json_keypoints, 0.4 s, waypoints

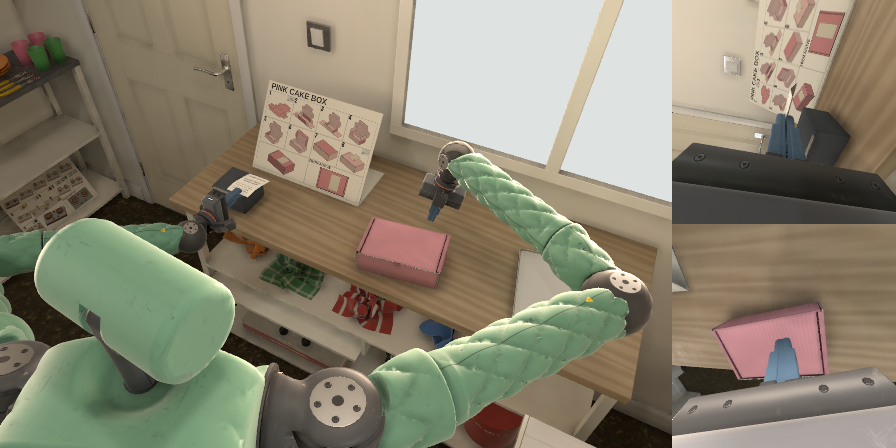R 808 -428 148, 4 17 -98, -25 -95 -17, 0. L 863 133 137, 92 -39 -3, -3 1 -100, 0. Base. Camera -230 -281 1136, 70 8 -71, 10 -99 -1
{"right": {"points": [802.9, -448.7, 266.1, 810.3, -418.9, 149.7, 805.4, -438.0, 146.2]}, "left": {"points": [752.6, 180.0, 141.5, 862.8, 133.4, 127.4, 863.4, 133.2, 147.5]}, "base": [0.0, 0.0, 0.000]}

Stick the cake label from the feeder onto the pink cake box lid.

{"right": {"points": [802.8, -448.5, 266.1, 810.1, -419.0, 149.6, 805.2, -438.0, 146.2]}, "left": {"points": [702.0, 27.0, 145.1, 813.5, -14.7, 126.9, 814.7, -15.3, 146.9]}, "base": [0.1, 0.0, 0.000]}
